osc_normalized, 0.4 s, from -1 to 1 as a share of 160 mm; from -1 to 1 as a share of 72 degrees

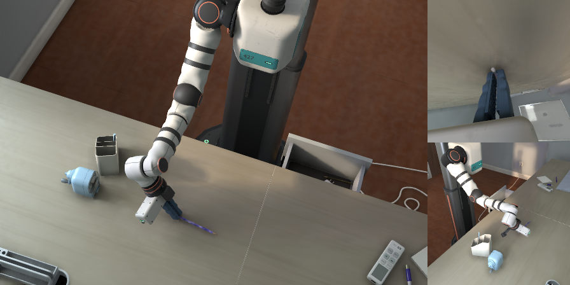R 531 -99 16, 8 59 -80, -99 13 0, 7. Camera 1308 163 1689, -53 -12 -84, -32 94 7

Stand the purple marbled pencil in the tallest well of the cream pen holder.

[0.002, -0.006, 0.037, 0.000, 0.000, 0.000, 0.92]
